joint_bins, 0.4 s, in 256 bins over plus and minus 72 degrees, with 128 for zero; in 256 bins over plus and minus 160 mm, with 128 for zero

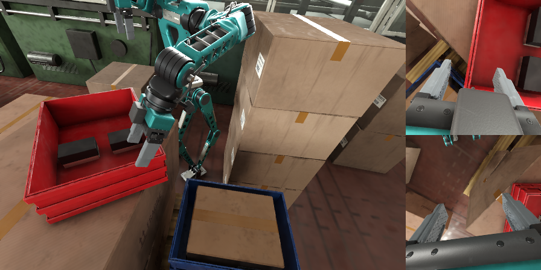R joints 111 7 -81 95 -68 99 -89, 343 47 1132, 0 0 -100, 0 100 0, 94. L joints -53 115 34 57 129 -56 -33, 541 582 1019, 46 -8 -88, -17 -98 0, 75. Torso joints 205. Camera 629 905 1349, -50 -56 -66, -79 61 7

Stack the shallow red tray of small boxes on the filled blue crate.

128 128 128 128 128 128 128 203 115 127 130 128 133 138 124 91 128
